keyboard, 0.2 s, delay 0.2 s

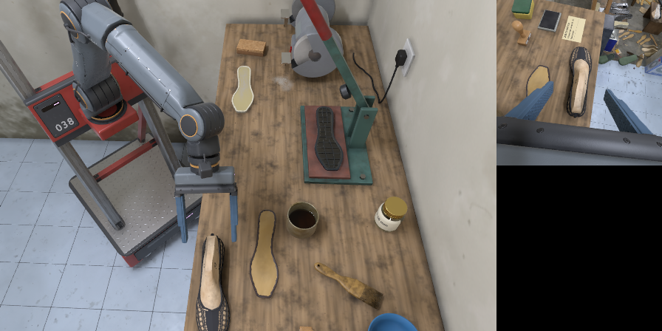R -102 793 368, 2 81 -58, -100 1 -2, 105. Camera 931, -1 81 58, 100 1 0

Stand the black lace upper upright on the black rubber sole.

> a1 f9 s7 x3
